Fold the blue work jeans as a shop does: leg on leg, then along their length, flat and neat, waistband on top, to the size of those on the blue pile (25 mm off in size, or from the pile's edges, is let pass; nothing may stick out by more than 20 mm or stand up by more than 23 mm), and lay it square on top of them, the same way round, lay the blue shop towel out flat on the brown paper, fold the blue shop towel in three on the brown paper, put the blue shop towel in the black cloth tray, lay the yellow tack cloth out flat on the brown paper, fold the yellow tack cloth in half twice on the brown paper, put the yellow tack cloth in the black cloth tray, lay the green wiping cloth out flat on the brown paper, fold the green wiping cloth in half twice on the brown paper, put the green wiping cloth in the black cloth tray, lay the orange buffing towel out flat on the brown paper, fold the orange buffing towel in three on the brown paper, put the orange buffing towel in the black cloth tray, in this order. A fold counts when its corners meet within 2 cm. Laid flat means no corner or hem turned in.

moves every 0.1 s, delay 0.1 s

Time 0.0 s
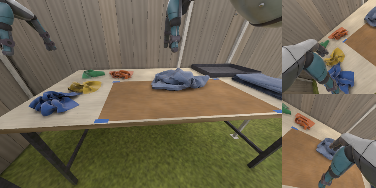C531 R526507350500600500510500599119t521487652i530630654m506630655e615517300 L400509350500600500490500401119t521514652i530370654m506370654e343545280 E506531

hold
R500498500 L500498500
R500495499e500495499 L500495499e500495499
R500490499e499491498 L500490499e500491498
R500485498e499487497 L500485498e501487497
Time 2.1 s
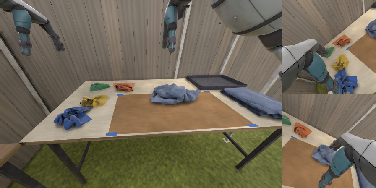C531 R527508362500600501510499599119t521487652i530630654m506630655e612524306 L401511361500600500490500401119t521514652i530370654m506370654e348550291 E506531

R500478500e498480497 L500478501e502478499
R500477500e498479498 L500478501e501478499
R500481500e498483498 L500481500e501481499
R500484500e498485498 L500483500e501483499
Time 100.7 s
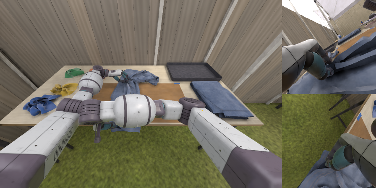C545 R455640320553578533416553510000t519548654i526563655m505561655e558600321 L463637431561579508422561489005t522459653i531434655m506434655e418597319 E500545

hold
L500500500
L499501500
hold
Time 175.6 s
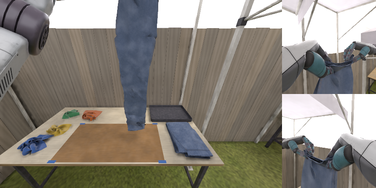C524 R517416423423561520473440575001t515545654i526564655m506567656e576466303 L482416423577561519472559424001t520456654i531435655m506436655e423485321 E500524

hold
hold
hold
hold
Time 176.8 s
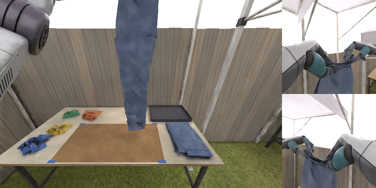C524 R517416423423561520473440575001t515545654i526564655m506567656e576466303 L482416423577561519472559425001t520456654i531435655m506436655e423485321 E500524

hold
hold
hold
hold
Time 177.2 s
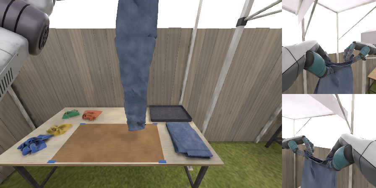C524 R517416423423561520473440575001t515545654i526564655m506567656e576466303 L482416423577561519472559424001t520456654i531435655m506436655e423485321 E500524

hold
hold
hold
hold
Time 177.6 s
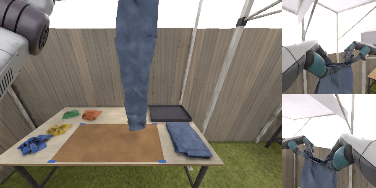C524 R517416423423561520473440575001t515545654i526564655m506567656e576466303 L482416423577561519472559424001t520456654i531435655m506436655e422485321 E500524

hold
hold
hold
hold
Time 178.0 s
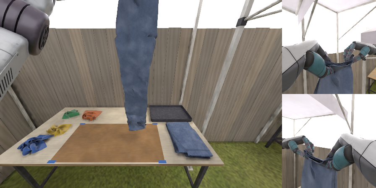C524 R517416423423561520473440575001t515545654i526564655m506567656e576466303 L482416423577561519472559424001t520456654i531435655m506436655e423485321 E500524

hold
hold
hold
hold
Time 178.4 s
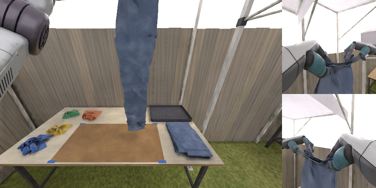C524 R517416423423561520473440575001t515545654i526564655m506567656e576466303 L482416423577561519472559424001t520456654i531435655m506436655e423485321 E500524

hold
hold
hold
hold
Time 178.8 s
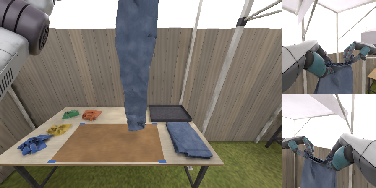C524 R517416423423561520473440575001t515545654i526564655m506567656e576466303 L482416423577561519472559424001t520456654i531435655m506436655e423485321 E500524

hold
hold
hold
hold
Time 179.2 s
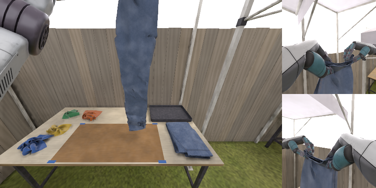C524 R517416423423561520473440575001t515545654i526564655m506567656e576466303 L482416423577561519472559424001t520456654i531435655m506436655e422485321 E500524

hold
hold
hold
hold
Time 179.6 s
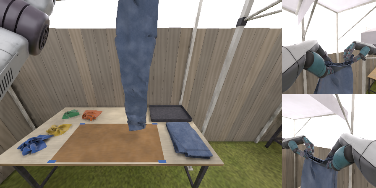C524 R517416423423561520473440575001t515545654i526564655m506567656e576466303 L482416423577561519472559424001t520456654i531435655m506436655e423485321 E500524

hold
hold
hold
hold
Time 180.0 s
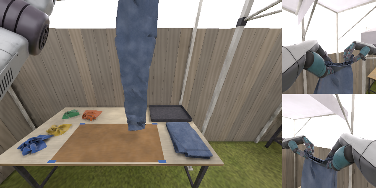C524 R517416423423561520473440575001t515545654i526564655m506567656e576466303 L482416423577561519472559424001t520456654i531435655m506436655e423485321 E500524

hold
hold
hold
hold
hold
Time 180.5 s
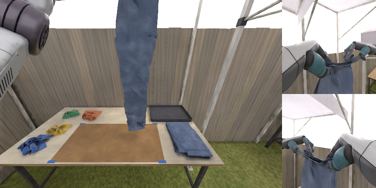C524 R517416423423561520473440575001t515545654i526564655m506567656e576466303 L482416423577561519472559424001t520456654i531435655m506436655e423485321 E500524

hold
hold
R501505502 L499504502
R501510506 L499510506501500500500
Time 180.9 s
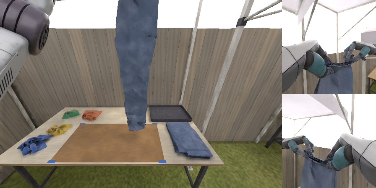C524 R517416423423561520473440575001t515545654i526564655m506567656e576466303 L482416423577561519472559425001t520456654i531435655m506436655e423485321 E500524

R501513509 L499513509
R501513510501500500500 L498512510
R501512509 L498510509501500500500
R502512507 L499510506
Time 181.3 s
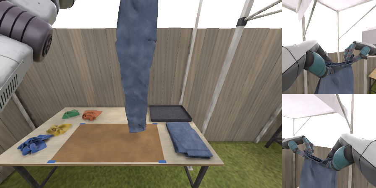C524 R517422427423561520473440575001t515545654i526564655m506567656e578467304 L481422427577561520472560425001t521456654i531435656m506436655e421490323 E500524

R502512505 L498511505501500500500
R501512504 L498512505
R501513505501500499500 L498513505501500500500
R502514506 L498513506
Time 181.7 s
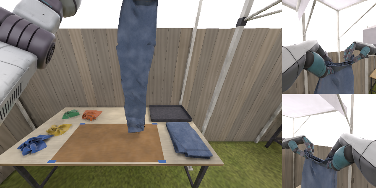C524 R517427430423560521472439575001t515544654i526564655m506567656e581469305 L481427431577560521472561426001t521456654i531435656m506436655e419495326 E500524

R501514506501500500500 L498514506
R502513504 L498514504501501500500
R503512496501500500500 L498511496502501500500
R502510487502500500500 L498509487502500500500
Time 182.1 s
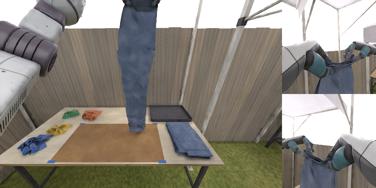C524 R517434433423560521472439574001t515545654i526564655m506567656e585471305 L481434433577560521472562427001t521456654i531435656m506436655e416501328 E500524

R502509478502500499500 L498508478502500500500e471522500
R502509474502500499500 L498508474502500500500
R501510472502500500500 L497511473502501500500
R501514473502500500500 L498514473
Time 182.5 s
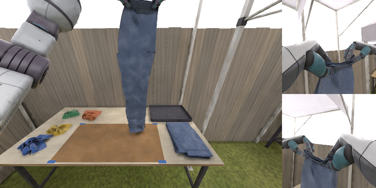C524 R517439425423560523472436572001t515545654i526564655m506567656e597469297 L481439425577560524472564428001t521456654i531435656m506436655e404511329 E500524

R502519474502500499500e530498474 L499518474501501500500
R503521473 L499521473502501500500
R502521471501500500500 L498520471
R501524470502500500500 L498523470501501500500
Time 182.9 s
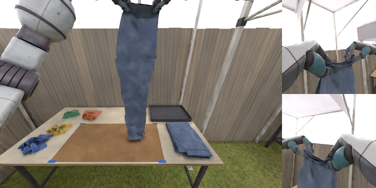C524 R517448414423559525473434570001t515545654i526564655m506567656e610469286 L481448414577559525472566430001t521456654i531435656m506436655e392523327 E500524

R501522470 L498522470e471522490
R502521470502499499500 L498521470501501500500
R501523471 L498522471502501500500
R501520471501499499500 L499520470
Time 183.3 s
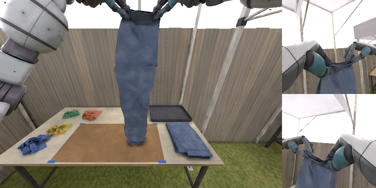C524 R517458401423558527473432568001t515545654i526564655m506567656e623472277 L481458401577558527473568432001t521456654i531435656m506436655e380533323 E500524

R502522470501500499500 L499521470501501501500
R502524470502500500500 L499523470501501501500
R502523471 L499523471501501500500
R503525473 L499524473501501500500
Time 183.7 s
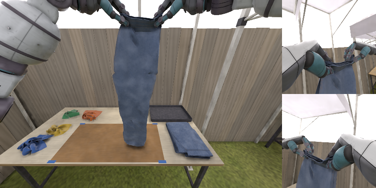C524 R517468389423557529473430566001t515545654i526565655m506567656e632477269 L481468389577557528472570434001t521456654i531435656m506436655e370542317 E500524

R502525474500499499500 L498525475e479514482
R501525474501499499500 L497525474
R501525474 L497524473
R501525473501500499500 L498524473501501500500
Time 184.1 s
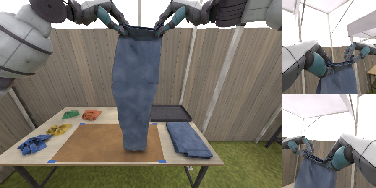C524 R517479377423557529473430566001t515545654i526565655m506567656e640482262 L481479378577557529472570434001t521456654i531435656m506436655e361549309 E500524

R502524473 L498524473
R502524473 L498524473501500501500
R502525474 L499524474
R502525475501500499500 L499524475
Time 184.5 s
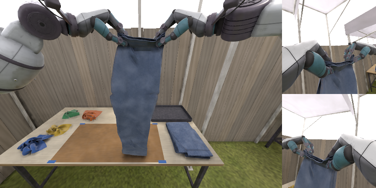C524 R517490366423557530473429565001t515545654i526565655m506567656e647488256 L481490366577556530473572436001t521456654i531435656m506436655e353555301 E500524

R501524478 L499524479500501500500
R501522482 L498523483e486508480
R501522486 L498523486
R501523489 L498522488
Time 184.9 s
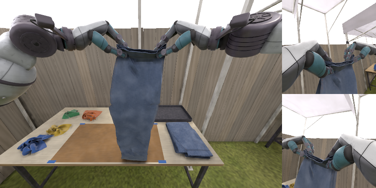C524 R517501357423556530473428564001t515545654i526565655m506567656e652494252 L481501358577556530473572436001t521456654i531435656m506436655e347560293 E500524

R502523494 L499522494
R502522499 L500521500
R502521507 L499521507
R501521512499500500500 L498521512
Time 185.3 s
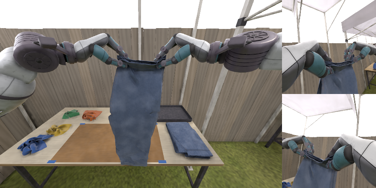C524 R517511356423557530473428564001t515545654i526565655m506567656e655500253 L481511356577556530472572436001t521456654i531435656m506436655e344564288 E500524

R500522516 L498521516499500501500
R500521518499500499500 L498520518
R501521520 L498521521498500500500
R502522523498500500500 L498522524
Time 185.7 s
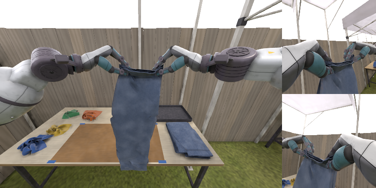C524 R517520362424557529472430565001t515545654i526565655m506567656e656507260 L481520363577557529472571435001t521456654i531435656m506436655e344569287 E500524

R502525525 L499524526498500500500e504509503
R502525527498500500500 L499524527
R502524528498500500500 L499525527498500500500
R501525528498500500500 L498526527498500500500
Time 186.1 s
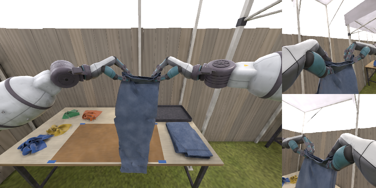C524 R517531373423558527472432568001t515545654i526565655m506567656e655515270 L481531374577558527472569433001t521456654i531435656m506436655e346573289 E500524

R501525527 L498525527498499500500
R501525526499500500500 L498524528498499500500
R501525526498501500500 L498524527
R501523524498501500500 L498522524499500500500
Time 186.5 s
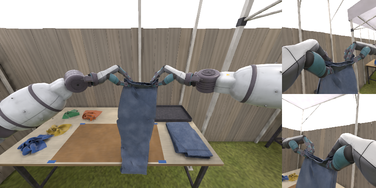C524 R517542385423559525472434569001t515545654i526565655m506567656e653524279 L481542386577558525472567431001t521456654i531435656m506436655e349578291 E500524

R501514515 L498514515
hold
L498498499
hold
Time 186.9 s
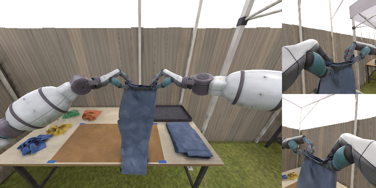C524 R517547390423559525472434570001t515545654i526564655m506567656e651529284 L481547391577559524472566430001t521456654i531435656m506436655e352581293 E500524

hold
hold
E500504
E500522
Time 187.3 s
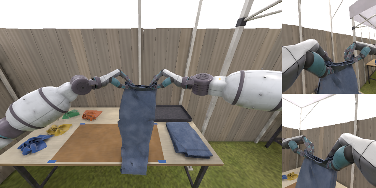C524 R517547390423559525472434570001t515545654i526565655m506567656e651529285 L481547391577559525472566430001t521456654i531435656m506436655e352581293 E500524

E500548
E500567
E500566
E500544
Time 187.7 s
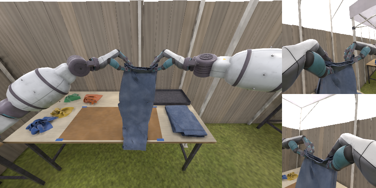C536 R517543391423559525472434570001t515545654i526565655m506567656e652525286 L481543392577559525472566430001t521456654i531435656m506436655e352578294 E500535

hold
hold
hold
hold
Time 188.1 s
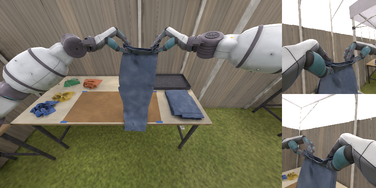C542 R517541392423559525472434570001t515545654i526565655m506567656e652523286 L481541393577559525472566430001t521456654i531435656m506436655e352576295 E500542

hold
hold
hold
hold
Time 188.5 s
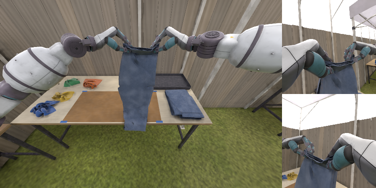C542 R517541392423559525472434570001t515545654i526565655m506567656e652523286 L481541393577559525472566430001t521456654i531435656m506436655e352576295 E500542

hold
hold
hold
hold
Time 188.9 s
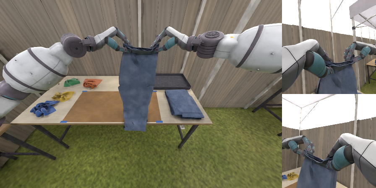C542 R517541392423559525472434570001t515545654i526565655m506567656e652523286 L481541393577559525472566430001t521456654i531435656m506436655e352576295 E500542

hold
hold
hold
hold
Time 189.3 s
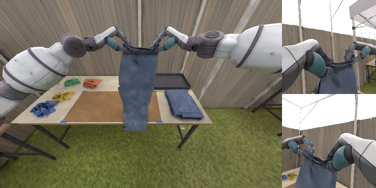C542 R517541392423559525472434570001t515545654i526565655m506567656e652523286 L481541393577559525472566430001t521456654i531435656m506436655e352576295 E500542

hold
hold
hold
hold
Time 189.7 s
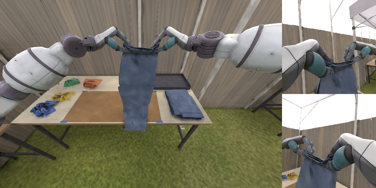C542 R517541392423559525472434570001t515545654i526565655m506567656e652523286 L481541393577559525472566430001t521456654i531435656m506436655e352576295 E500542

hold
hold
hold
hold
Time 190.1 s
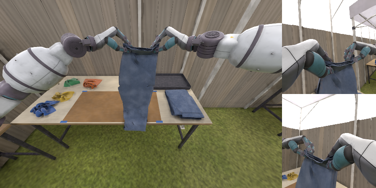C542 R517541392423559525472434570001t515545654i526565655m506567656e652523286 L481541393577559525472566430001t521456654i531435656m506436655e352576295 E500542

hold
hold
hold
hold
hold
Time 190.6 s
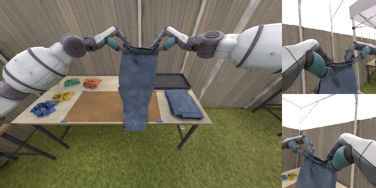C542 R517541392423559525472434570001t515545654i526565655m506567656e652523286 L481541393577559525472566430001t521456654i531435656m506436655e352576295 E500542

hold
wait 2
R501510510499500500500 L499509510499500500500
R501521520 L499519520498500500500e505504505
R501527526498500500500 L499526526
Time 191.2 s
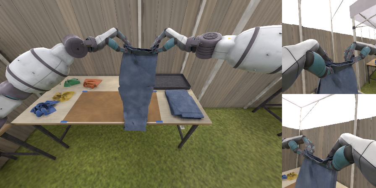C542 R517544395423559525472435571001t515545654i526564655m506567656e651525288 L481544396577559524472565430001t521456654i531435656m506436655e352576297 E500542

R501525526498500500500 L498525526498500501500
R501525524498500500500 L498525524
R501524522 L499523522499500500500
R501524522499501500500 L499523522498500500500
